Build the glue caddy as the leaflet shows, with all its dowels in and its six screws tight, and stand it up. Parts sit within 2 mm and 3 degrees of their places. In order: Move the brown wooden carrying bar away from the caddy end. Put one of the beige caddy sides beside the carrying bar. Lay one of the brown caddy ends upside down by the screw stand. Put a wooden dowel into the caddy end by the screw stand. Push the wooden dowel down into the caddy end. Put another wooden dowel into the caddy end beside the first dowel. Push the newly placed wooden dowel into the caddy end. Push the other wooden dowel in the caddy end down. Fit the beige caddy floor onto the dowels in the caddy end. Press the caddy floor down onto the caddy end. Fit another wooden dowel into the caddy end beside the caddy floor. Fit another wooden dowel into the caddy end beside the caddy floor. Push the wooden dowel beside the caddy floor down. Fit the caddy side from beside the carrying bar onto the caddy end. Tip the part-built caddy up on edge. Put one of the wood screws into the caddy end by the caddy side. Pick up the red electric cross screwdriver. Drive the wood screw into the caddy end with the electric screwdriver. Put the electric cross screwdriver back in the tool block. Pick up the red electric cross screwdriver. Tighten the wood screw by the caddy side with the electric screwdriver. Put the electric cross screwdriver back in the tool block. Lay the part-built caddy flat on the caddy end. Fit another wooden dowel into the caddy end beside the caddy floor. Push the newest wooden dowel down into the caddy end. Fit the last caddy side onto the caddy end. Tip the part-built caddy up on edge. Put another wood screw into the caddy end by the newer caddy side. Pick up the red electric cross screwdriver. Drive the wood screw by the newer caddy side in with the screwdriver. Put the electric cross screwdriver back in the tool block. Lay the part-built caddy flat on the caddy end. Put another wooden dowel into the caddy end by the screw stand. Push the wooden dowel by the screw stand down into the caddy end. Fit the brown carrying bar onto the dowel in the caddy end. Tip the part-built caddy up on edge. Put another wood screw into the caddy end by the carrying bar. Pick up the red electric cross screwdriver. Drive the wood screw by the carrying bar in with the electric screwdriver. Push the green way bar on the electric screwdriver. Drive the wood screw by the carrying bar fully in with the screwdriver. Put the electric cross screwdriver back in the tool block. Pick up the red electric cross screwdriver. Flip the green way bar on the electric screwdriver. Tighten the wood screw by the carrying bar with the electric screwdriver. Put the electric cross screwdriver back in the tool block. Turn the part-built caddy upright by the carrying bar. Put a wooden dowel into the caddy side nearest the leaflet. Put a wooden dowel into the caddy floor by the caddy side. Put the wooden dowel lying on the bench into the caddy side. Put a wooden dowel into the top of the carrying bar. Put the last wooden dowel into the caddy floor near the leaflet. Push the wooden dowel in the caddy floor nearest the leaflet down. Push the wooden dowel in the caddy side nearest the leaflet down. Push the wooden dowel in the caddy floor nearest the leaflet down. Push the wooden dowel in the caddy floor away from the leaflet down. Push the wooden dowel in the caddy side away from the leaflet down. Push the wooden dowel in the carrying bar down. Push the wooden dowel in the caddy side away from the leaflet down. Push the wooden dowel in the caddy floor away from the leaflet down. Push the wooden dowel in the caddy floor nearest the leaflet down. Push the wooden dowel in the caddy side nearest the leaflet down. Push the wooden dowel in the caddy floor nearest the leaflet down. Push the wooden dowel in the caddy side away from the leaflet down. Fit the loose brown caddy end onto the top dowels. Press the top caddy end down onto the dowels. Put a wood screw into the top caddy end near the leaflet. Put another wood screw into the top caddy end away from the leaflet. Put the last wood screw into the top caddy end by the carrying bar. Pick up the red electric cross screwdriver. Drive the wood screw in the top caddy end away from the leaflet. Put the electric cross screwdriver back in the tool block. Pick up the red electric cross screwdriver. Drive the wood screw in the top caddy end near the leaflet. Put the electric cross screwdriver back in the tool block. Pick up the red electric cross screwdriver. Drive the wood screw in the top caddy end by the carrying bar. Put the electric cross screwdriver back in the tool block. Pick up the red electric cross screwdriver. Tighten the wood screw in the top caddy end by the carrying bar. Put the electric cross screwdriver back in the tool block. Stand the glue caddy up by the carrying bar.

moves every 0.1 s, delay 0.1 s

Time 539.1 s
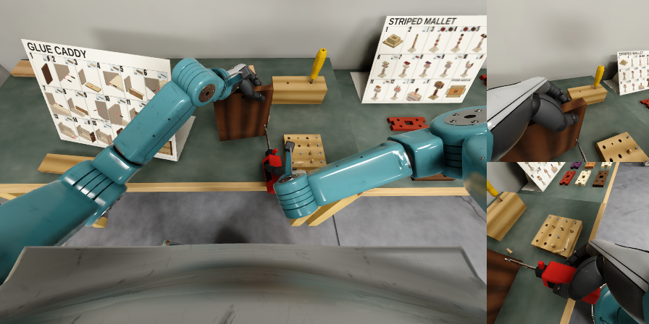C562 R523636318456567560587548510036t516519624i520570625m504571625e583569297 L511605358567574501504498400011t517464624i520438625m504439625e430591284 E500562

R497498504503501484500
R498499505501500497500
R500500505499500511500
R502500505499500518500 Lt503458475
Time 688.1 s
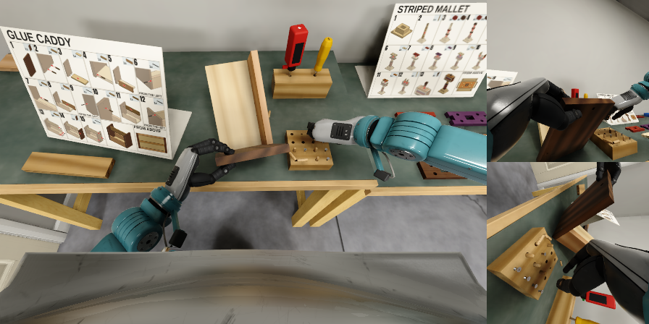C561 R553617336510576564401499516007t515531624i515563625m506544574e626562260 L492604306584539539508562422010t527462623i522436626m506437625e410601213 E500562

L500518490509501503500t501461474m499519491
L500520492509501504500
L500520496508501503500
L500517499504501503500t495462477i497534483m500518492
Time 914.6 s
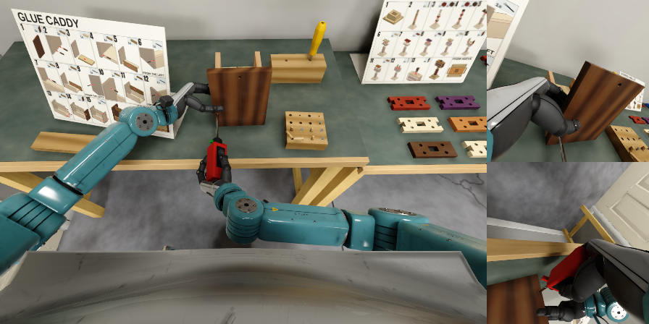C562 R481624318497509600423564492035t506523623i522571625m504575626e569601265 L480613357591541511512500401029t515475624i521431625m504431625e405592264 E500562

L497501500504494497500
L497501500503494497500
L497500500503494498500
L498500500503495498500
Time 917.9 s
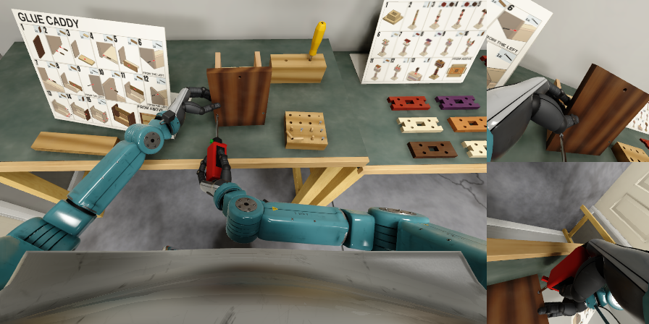C562 R481624318497510599423564492035t505523623i522571625m506576626e569601265 L478613358590532529527509404011t516466623i522440625m501440625e410598256 E500562

R500499505 L500504497
R500499506
R500499508 L500505497t504459476i497532483m504518491
R499498509 L500505496
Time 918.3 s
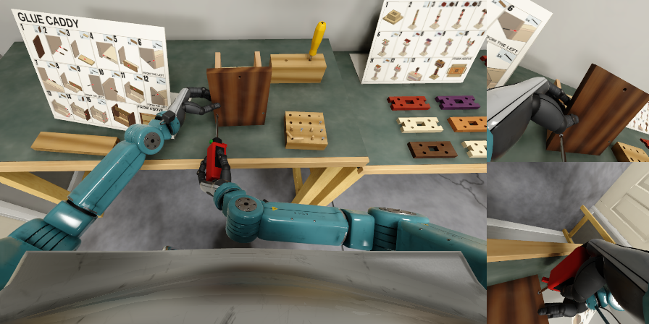C562 R481625318497510599424564492034t503524622i522570625m506576626e569601265 L478613358590532529528509404011t516466623i522440625m502439625e410599256 E500562

R499497509 L501504496
R500497510t510537487i498476492 L501504495
R500496510 L502504494
R500496510t516537486m498481494
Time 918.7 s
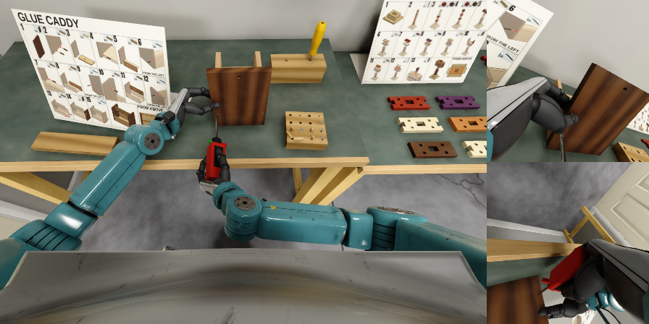C562 R480625318498510599424564491034t502524622i523570625m507577626e568601265 L478613358590532529528509404011t516464623i522438626m508438626e410599255 E500562

Lt504461478i497534481
hold
hold
R501498510 Lt504462478i497535481m497521489
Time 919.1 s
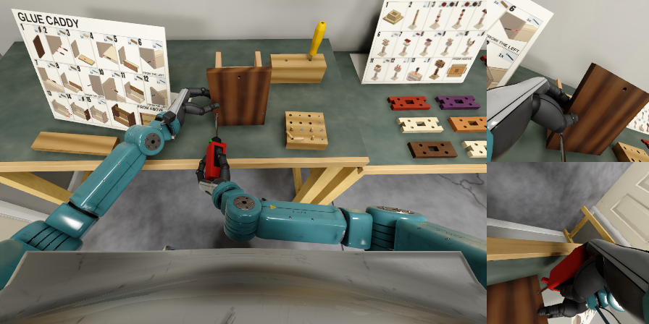C562 R480625318497510599424565491034t504524622i523570625m506577626e568601265 L478613358590532530528509405011t516464623i522438626m508437626e411599255 E500562

hold
Lt505460477i497533483m496519491
hold
hold
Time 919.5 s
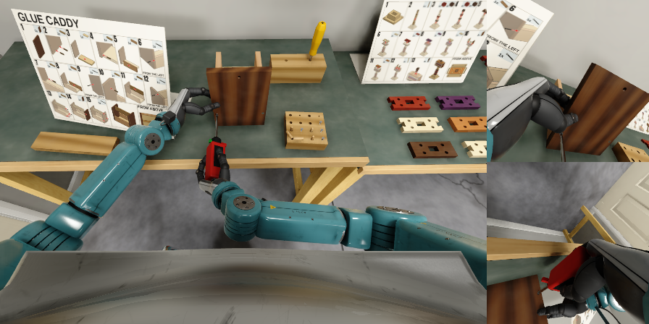C562 R480625318497510599424565491034t504524622i523570625m506577626e568601265 L478613358590532530528508405011t516463623i522437626m509437626e411599255 E500562

hold
hold
Lt506462477i497535482m498521490
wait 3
R501498510
R500498511 L501505494
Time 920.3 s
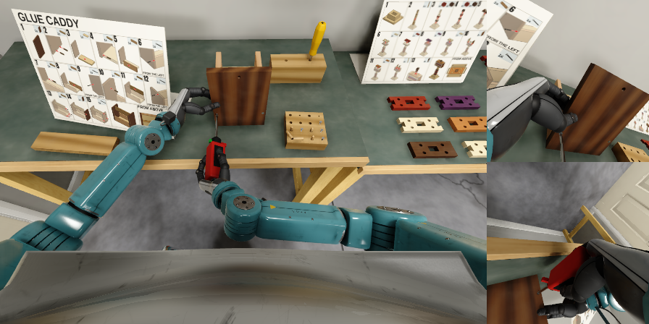C562 R480625318497510599424565491034t504524622i523570625m506576626e568601265 L478613358590532530528509405011t516463623i522437626m505436627e411599255 E500562

R500498512 L501506493
R501498513
L502506492
R502497514 L502506491
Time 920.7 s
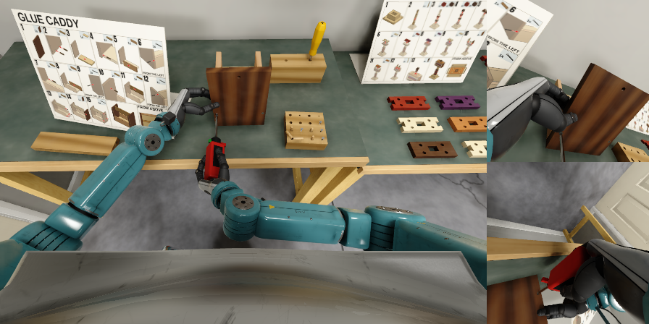C562 R480625319497510599424565492034t504524622i523570625m506577626e568601265 L478613357590532530529509405011t516462622i522436626m505436627e411599255 E500562

R501497514
R501497515 L502506491
hold
hold
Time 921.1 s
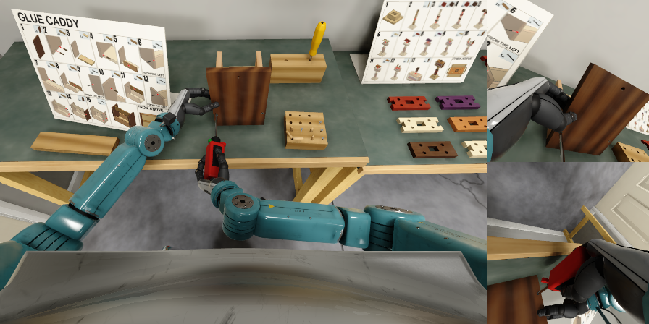C562 R479625319497510599424565491034t503524622i523570625m506577626e567601266 L478613357590532530529509405011t516460622i522434627m505434628e411600254 E500562

hold
hold
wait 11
Rt516542482i497472490m499479493
Rt516543481i497472489
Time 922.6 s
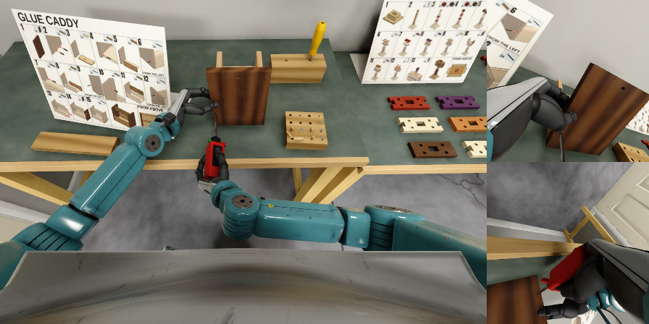C562 R479625319497510599425565491034t503524622i523570625m506577626e567601266 L478613357590532530529509405011t516460622i522434627m505434628e411600254 E500562

Ri497471489m499478493
R502497514t516543481
hold
hold
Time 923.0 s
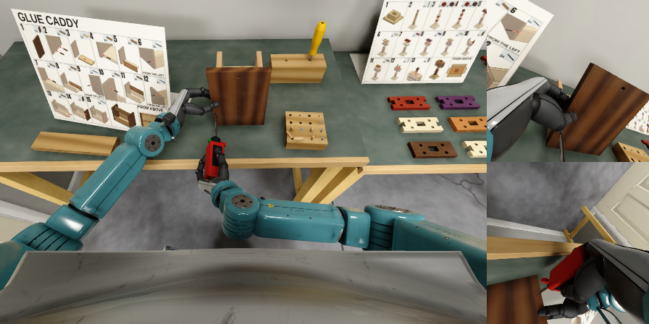C562 R479625319497510599425565491033t503525622i524570625m507577626e567600266 L478613357590532530529509405011t516459622i522434627m505434628e411600254 E500562

R502497515 L502506490
R503497516
R503497517 L502506489
R503496517502501502500
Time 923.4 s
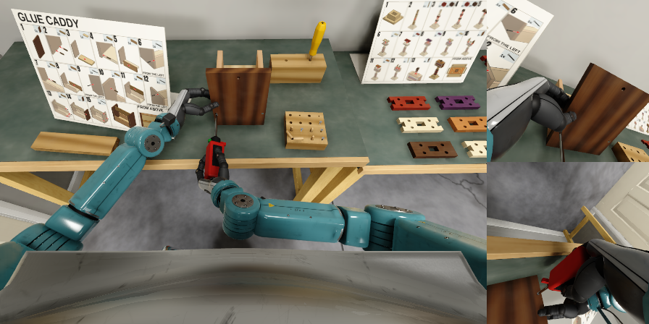C562 R479625319497510599425565491033t502525622i524569625m507577626e567600266 L478613357590532530529510405011t516458621i522433627m506432628e411600254 E500562

R503496518 L502506489
R503497518
R503497518 L502506490498501501500
hold
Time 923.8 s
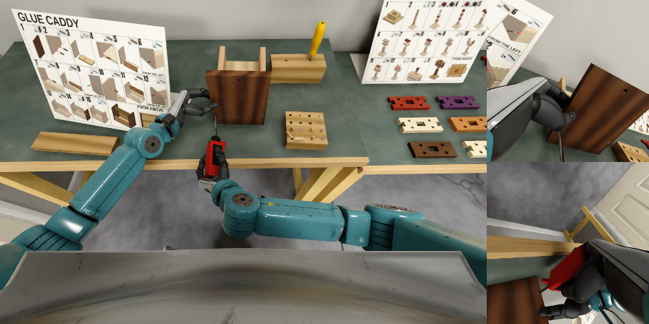C562 R480625320497510599425565491033t502525622i524570625m507577626e567600266 L478613356590532531529510405010t514457621i523433627m506431629e411600253 E500562

hold
hold
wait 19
R503497514 L501506493
R503497513 L501505496
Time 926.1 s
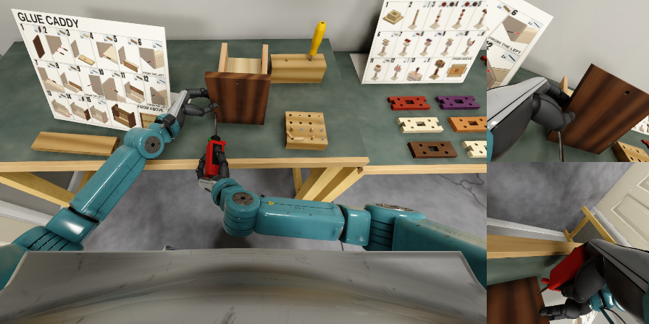C562 R480625320497510599425565491033t502525622i524570625m507577626e567600266 L478613356590532531529510405010t514457621i523433627m506430629e411600253 E500562

L502505497
R502497511 L502505497
R502498509 L502504497
L501504497
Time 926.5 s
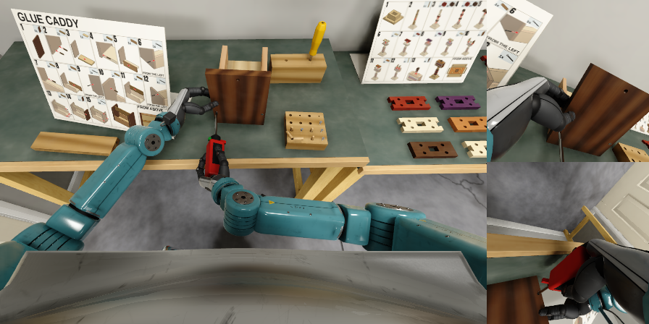C562 R480625321497510599425565491033t502525622i524570625m507577626e568600266 L478613357590532530529509405010t514457621i523433627m506431629e411600254 E500562

R502498508 L502504498
L502503499
R502499507 L502503500
L502503501
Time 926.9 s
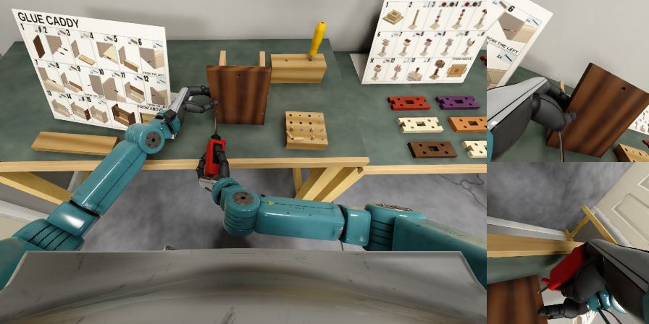C562 R480625321497510600424565492033t502525622i524570625m507577626e568600267 L478613359590533530529509405010t516458621i522433627m505432628e411599256 E500562

R503499505 L502503502
R503499504 L502503503
L502503504i497537482m499523489
R501499503 L501503504
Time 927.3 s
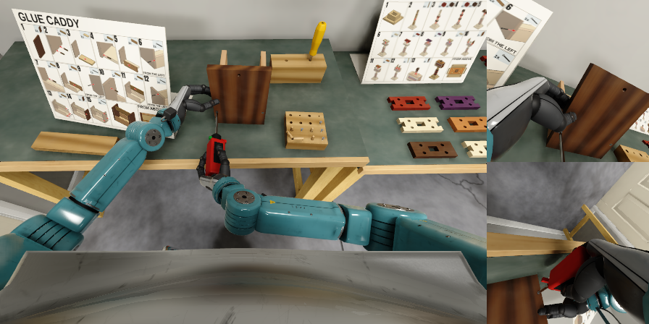C562 R480625322497509600424565492034t503525622i524570625m506577626e568600267 L478613360590533529528509404010t516460622i522435627m505434628e411598258 E500562

R501499502 L501503504
L501503505i498534483m503520490
L501502505
R500500500 L500502505
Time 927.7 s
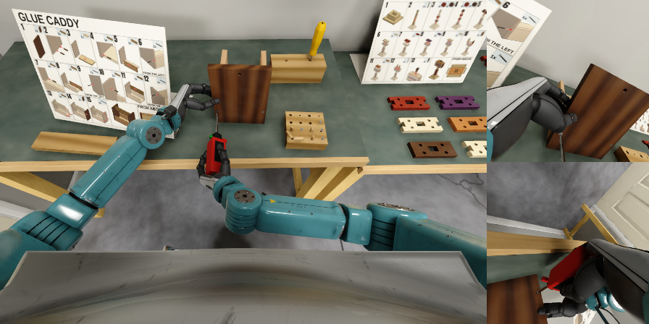C562 R480624322497509600424564492034t505524622i524571625m506577626e568600267 L478613361590533529527509404011t515462622i521436627m502436627e411597260 E500562

Rt512544481m499479493
hold
Lt505462477
Rt511544481
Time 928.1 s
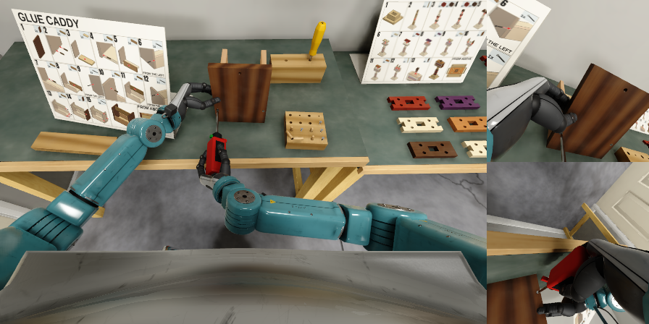C562 R480624322498508600423564493034t506524623i524570625m505576626e568600267 L478613362590533529527508404011t516462622i521436627m504435627e411597260 E500562

hold
L500502502
Rt510541483i497472490m500480493
R501499499t509538485i497475491m500481494
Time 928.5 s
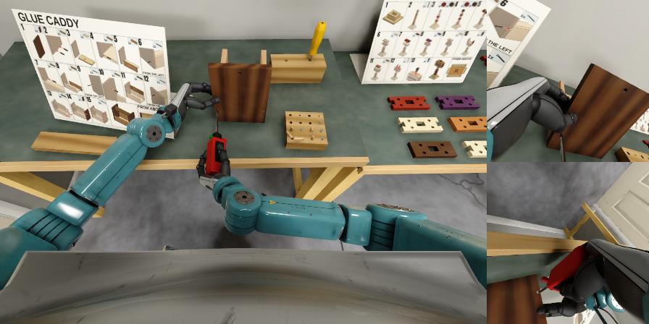C562 R480624322498508600423564493034t505524622i524570625m505576626e568600267 L478613362590533529527508404011t515462622i521436627m504435627e411597260 E500562

R502499498t508535487i497477492m499482494
R503499496t508533489i496478493m499483495
R503498494t508532490i497479494m499484495
R504497492t507531490i497480494
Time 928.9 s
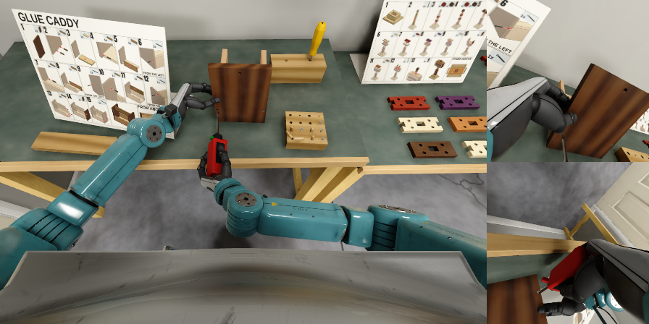C562 R481624320498508600423564493035t504524622i523571625m505576626e569600266 L478613362590533529527508404011t515462622i521436627m504435627e411597260 E500562

R505497491i498480494
R505497492t507530491m500485496
R504498494t506529491
R502498497i498481494
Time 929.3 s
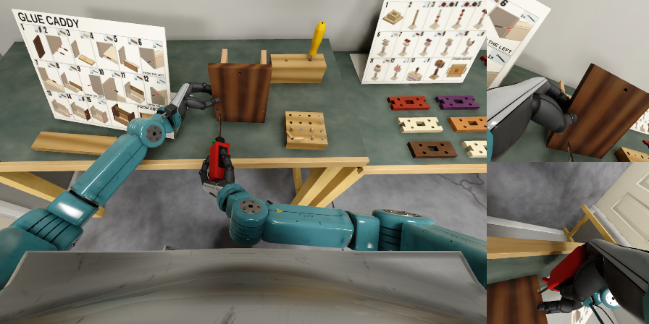C562 R483623317498508600423564493035t504523622i522571625m505576626e571601264 L478613362590533529527508404011t515462622i521436627m504435627e411597260 E500562

hold
hold
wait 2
Rt505529492
hold
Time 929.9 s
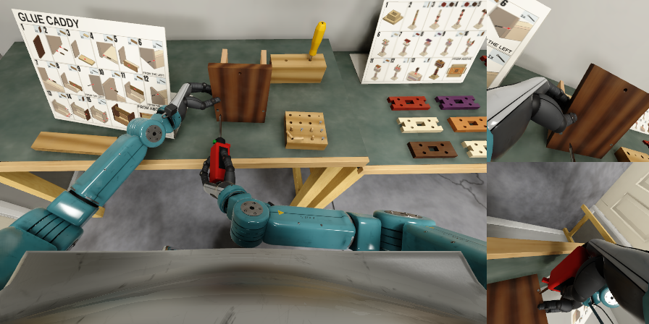C562 R483623316498508600423564493035t503523622i522571625m505576626e572601264 L478613362590533529527508404011t515462622i521436627m504435627e411597260 E500562

Lt504462476m501519491
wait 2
L500502503t502479490i499518494m499510496
Lt501500500i500500501m499500500
L500502504t500501500i500499500m499499500
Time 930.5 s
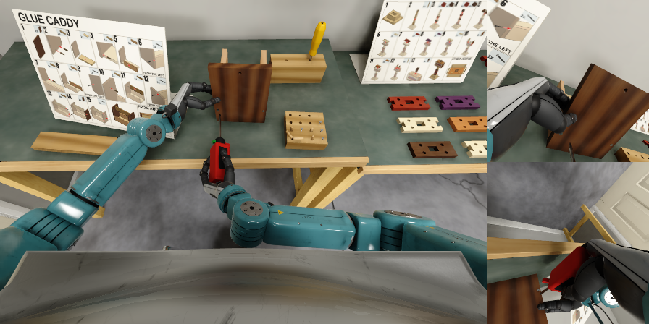C562 R483623316498508600423564493035t502524622i522571625m505577626e571601264 L478613362590533529527508404012t515463622i521436627m505435628e411597260 E500562

Rt505528492i499482495 L500502504t500499500
R500500501 Lt499498499i500499499m500499500
Lt500498499i500498500m500498500
Lt499505500i500493499m500494499
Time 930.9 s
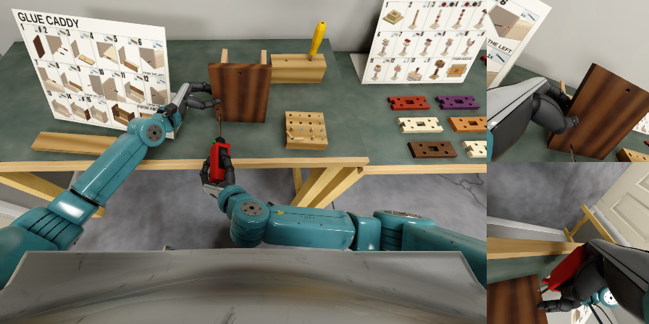C562 R483623316498508600424564493034t502524622i522570625m505577627e571601264 L478613363590533529528508404017t516467623i521435626m504434628e411597261 E500562

L501500502t499513501i500490499m500491498
Lt499514501i500493499m500494498
Rt504528492 Lt500510501
Lt500502501
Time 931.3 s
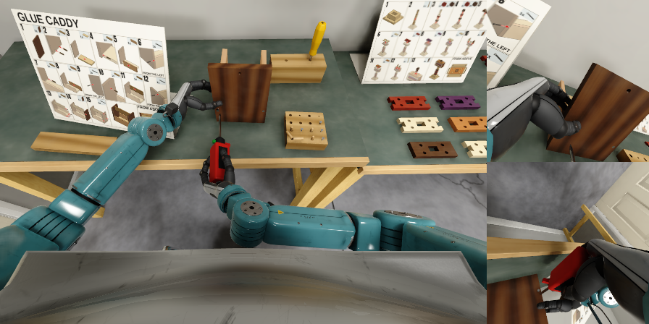C562 R483623316498508600423564493034t502524622i522570625m505577627e571601263 L478613363590533529528508404038t515479624i521426625m504426626e411597261 E500562

L498499499i500501500
L492494497
L486489495
L486487493500501500500m500501500e482493495
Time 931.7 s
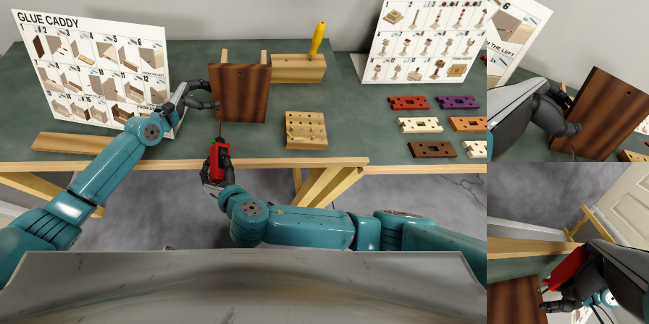C562 R483623316498508600423564493034t501524622i522570625m505577627e571601263 L476612362590533529528508404038t515480625i521427625m504426625e410597260 E500562

L489487491m499500500
L493486491500502501500m499500500
L496486490499504502500t500501500i500499500m500499500
L497485489499504502500
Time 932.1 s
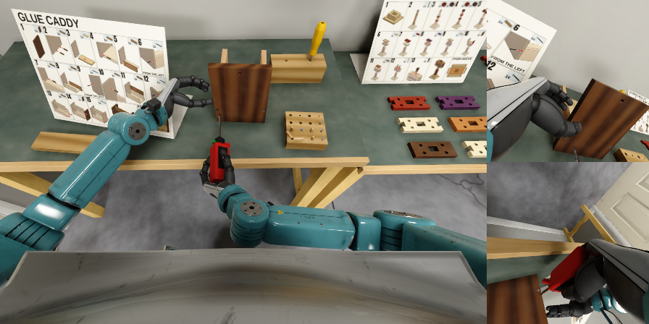C562 R483623316498508600423564493034t501524622i522570625m505577627e571601263 L472605358590535526525508403038t515480625i521427625m504426625e403594257 E500562

L496485488499504502500
L497485488499504502500
L497484490499504502500i500499500
L499484493499504502500
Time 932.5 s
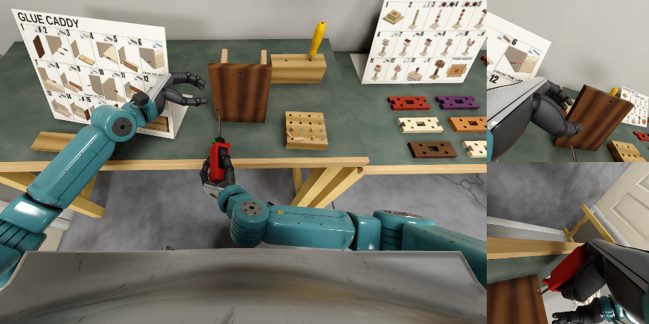C562 R483623316498508600423564493034t501524622i522570625m505577627e571601263 L471600354590538521520507402039t515480625i521426625m504426625e399592256 E500562

L499483496499505502500t500501500m500499500
L499482499499505502500
L500481501499505502500t500502500i500499500m500499500
L500482500498505503500m500499500
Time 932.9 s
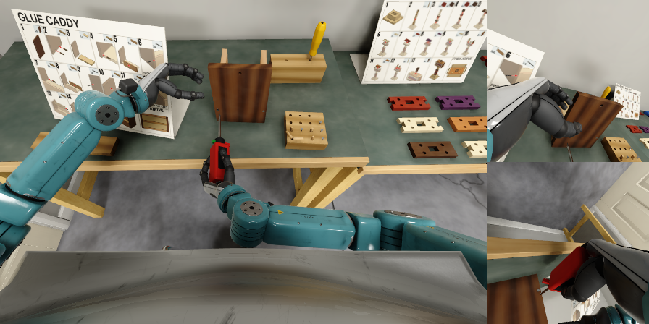C562 R483623316498508600423564493034t501524622i522570625m505577627e571601263 L470591352590541514512506401041t515481625i521425625m504425625e394587259 E500562

L499483499498505503500
L499485498499504502500
L499488498499504501500
L500491500
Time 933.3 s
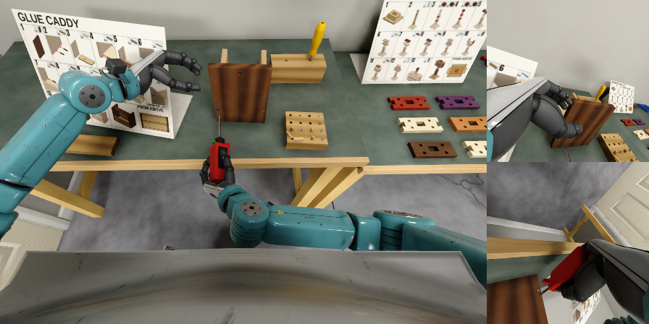C562 R483623316498508600423564493034t501524622i522570625m505577627e571601263 L470585351589544507506504400043t515482625i521425625m504424625e391582263 E500562

L500494501500501501500
Rt504528492
L500499500
hold
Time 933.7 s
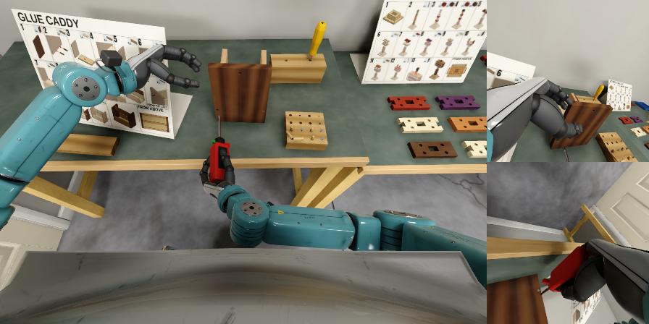C562 R483623316498508600423564493034t500524622i522570625m505577627e571601263 L470584351589545506505504400043t515482625i521425625m504424625e391581264 E500562

hold
R500499500500500501500 L503499501500501502500
R500499500500500502500 L506498503500501506500
R500499499500500504500 L510496505500501509500
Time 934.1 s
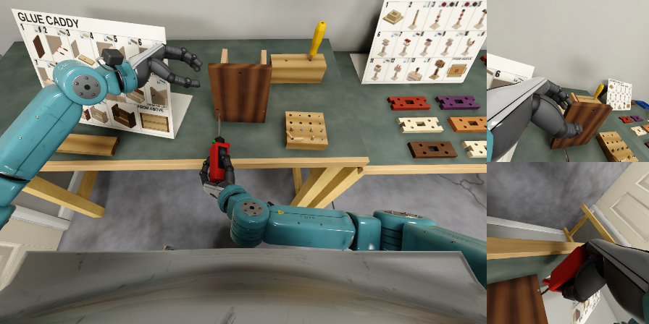C562 R483623316498508600423563493034t500524622i522570625m505577627e572601263 L470583352588547505504504400043t515482625i521425625m504424625e391581265 E500562

R500499499500501505500 L513496505499501511500
R499500499500501505500 L513496506499500512500
R499500500500500506500 L513496507500500513500
R500500499500500506500 L513496507500501513500
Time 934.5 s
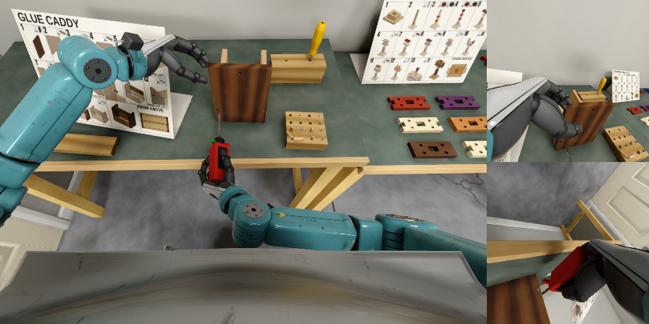C562 R483623316498508600418558494034t500524622i522570625m505577627e572602262 L475582354579561504502503400043t515482625i521425625m504424625e395579272 E500562

R500499498500500505500 L513496507499501513500
R499499499500500505500 L514495506499501513500
R499500500500501506500 L514495505500501513500
R499500499500501506500 L514496505500501513500
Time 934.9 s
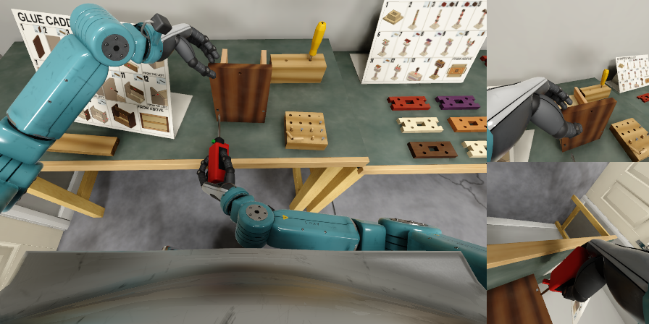C562 R483623316498508600413549494034t500524622i522570625m505577627e574602259 L481581357564577502500503400043t515482625i521424625m504424625e403574284 E500562

R499500499500500505500 L513496506500501512500
R500500499500500504500 L513496506500500512500
R500500499500500504500 L513498506499500513500
R500499499500500503500 L513499506499501513500
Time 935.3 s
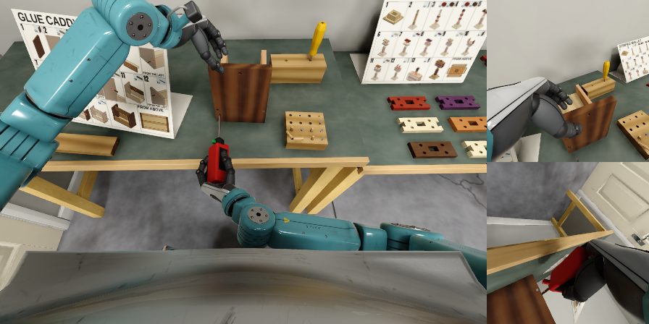C562 R483623315498508600410543495034t500524622i522570625m505577627e574603257 L486580360549587501499502400043t515482625i521424625m504424625e410568292 E500562

L513501505500501513500
L512502505500501513500
L512503505500501512500
L511507504500501509500
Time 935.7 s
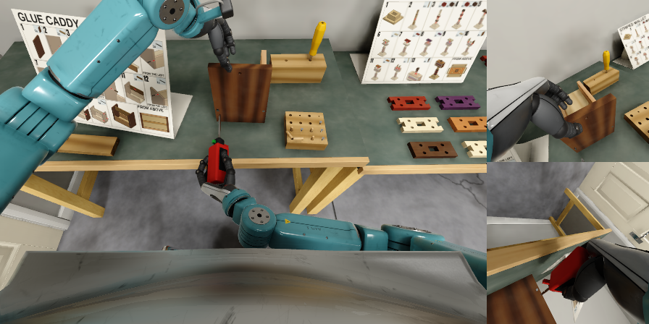C562 R483623315498508600410542495034t500524622i522570625m505577627e575603257 L490581362533594500497501400043t515482625i521424625m504424625e417564297 E500562

L510511502500500506500
L508515501500500503500
L506518500
L504517499
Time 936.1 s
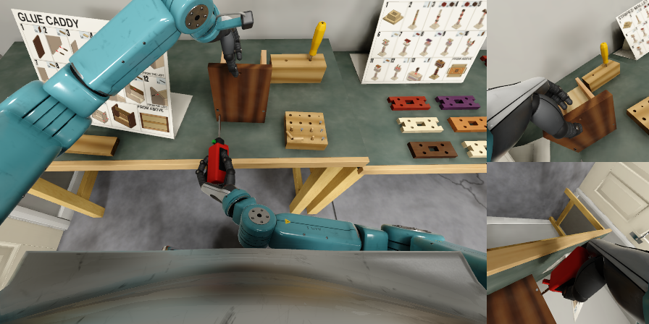C562 R483623315498508600410543495034t500524622i522570625m505577627e574603257 L494587363526597499497500400043t515482625i521424625m504424625e423564299 E500562

L502513499
L502509499
L502507499e499500500
hold
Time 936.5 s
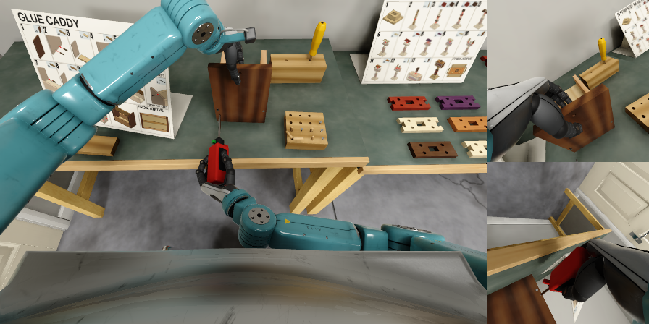C562 R483623315498508600410543495034t500524622i522570625m505577627e575603257 L495592363526597499496500400043t515482625i521424625m504424625e424566298 E500562

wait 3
L500500500
R500499499
hold
hold
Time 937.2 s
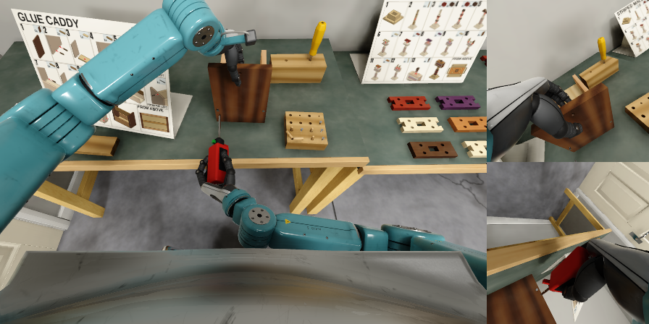C562 R483622315498508600410543495034t500524622i522570625m505577627e575603257 L495592363526597499497500400043t515482625i521424625m504424625e423565298 E500562

hold
Lt500494500i500505500m500505500
hold
Lt500494500i500505500m500505500
Lt500495500i500505500m500505500
Lt500496500i500505500m500505500
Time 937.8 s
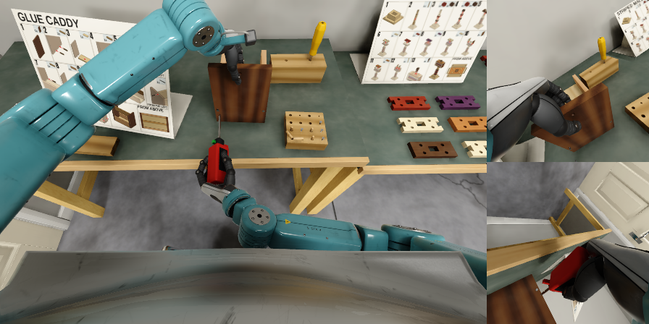C562 R483623315498508600410543495034t500524622i522570625m505577627e575603257 L495592363526597499497500400031t515476625i521430625m504430625e423565298 E500562

Lt500495500i500505500m500505500
Rt506527492 Lt500495500i500506500m500505500
Lt500495500i500506500m500505500
Lt500495500i500506500m500505500
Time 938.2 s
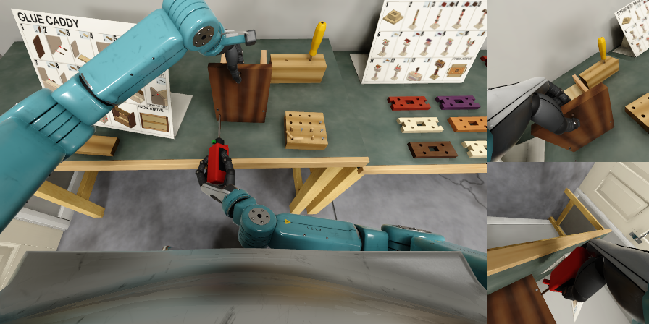C562 R483623315498508600410543495034t500524622i522570625m505577627e575603257 L495592363526597499497500400019t515470625i521437626m504436625e423565298 E500562

Lt500495500i500501500m500505500
Lt501492498i499507498m500503499
Lt503474489i499518492m500508495
Lt505459478i498529486m501514492
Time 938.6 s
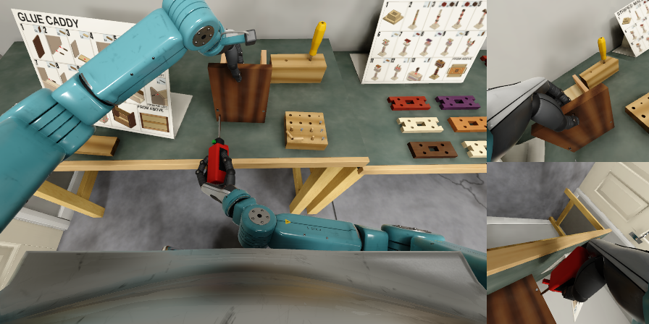C562 R483623315498508600410543495034t500524622i522570625m505577627e575603257 L495592363526597499497500400014t515467625i521439626m504438626e423565298 E500562

Lt506456473i498531483m501516491
Lt506456473i498532483m501517492
hold
Lt506457474i498532483
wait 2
L500499502
L500499504500499500500
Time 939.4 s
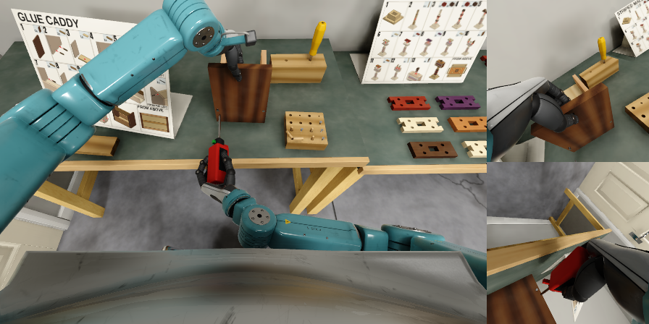C562 R483623315498508600410543495034t500524622i522570625m505577627e575603257 L495592363526597499497500400011t516466624i521440625m505439625e423566298 E500562

L499499506500498500500
R500500500 L498500509500498500500
L498500510500498500500
R500500500500500501500 L498500510500497500500
